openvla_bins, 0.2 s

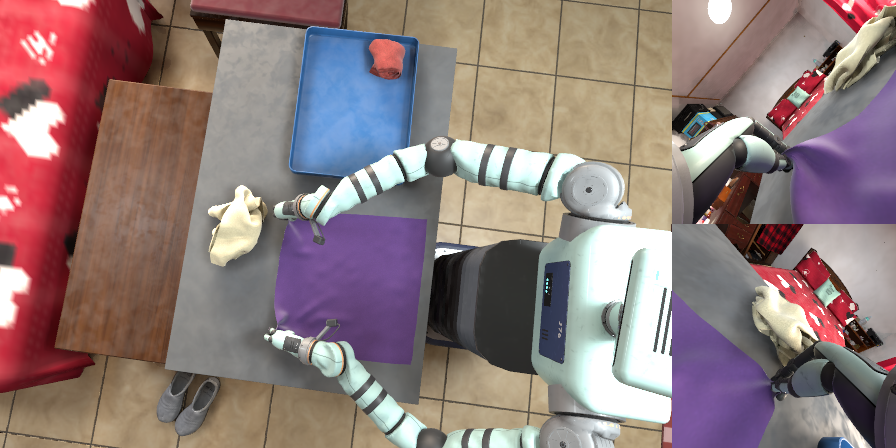R -127 -21 1205, 0 12 99, -99 -12 2, 0, tips 14 39 105, 19 44 106, 4 33 102. L -165 280 1169, -49 0 87, 84 25 48, 0, tips 10 -40 104, 19 -40 105, 3 -40 106. Base. Camera 2034, 0 -12 -99

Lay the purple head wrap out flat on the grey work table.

128 126 129 128 129 131 0 128 128 128 128 128 128 128 128 128 128 129 128 128 128 123 0 128 128 128 128 128 128 128 128 128 128 128 128
